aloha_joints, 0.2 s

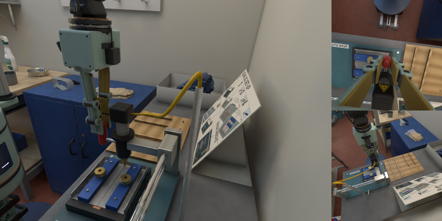R joints -3 19 123 -1 37 5, 609 28 165, 0 -1 -100, 1 100 -1, 25. Torso joints 155. Camera 899 -373 439, -23 87 -44, 96 28 5
[-0.057, 0.338, 2.151, -0.023, 0.651, 0.086, 0.14, 0.155]

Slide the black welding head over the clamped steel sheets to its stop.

[-0.064, 0.341, 2.149, 0.003, 0.653, 0.063, 0.00, 0.155]
